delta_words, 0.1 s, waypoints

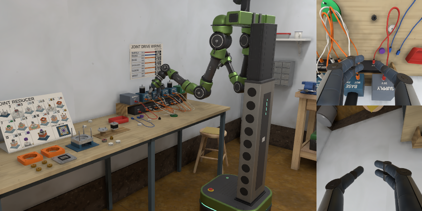R 594 273 2727, -24 59 77, -86 23 -44, 25, tips 0 -21 145, 12 20 146, -12 20 146. L -38 457 2174, -20 96 21, -73 0 -68, 24, tips 0 21 145, 12 -20 146, -12 -20 146. Base. Camera 1443, 0 24 97, 100 0 0

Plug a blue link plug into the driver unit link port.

R right 0 tipaway 0 close 1t500500500i500500500m500500501 L left 73 down 16 near 33 tipnear 4 cw 1 tipright 4 open 1t500500500i500500500m500500500 B500499500
